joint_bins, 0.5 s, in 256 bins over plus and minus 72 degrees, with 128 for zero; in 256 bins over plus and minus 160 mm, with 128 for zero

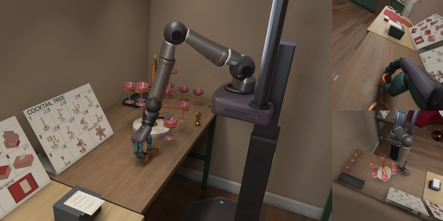R joints -32 66 -4 101 102 37 -140, 381 317 40, -19 5 -98, 22 98 0, 24, tips 15 26 124, 24 64 125, 6 66 125, -10 41 57, -21 41 51. Torso joints 782. Base. Camera -151 1326 775, 37 -84 -41, -90 -42 6

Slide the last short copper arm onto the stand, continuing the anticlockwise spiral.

124 105 125 138 112 128 150 22 129 135 124 128 124 127 128 125 127 127 130 127 128 128 128 128 128 128 128
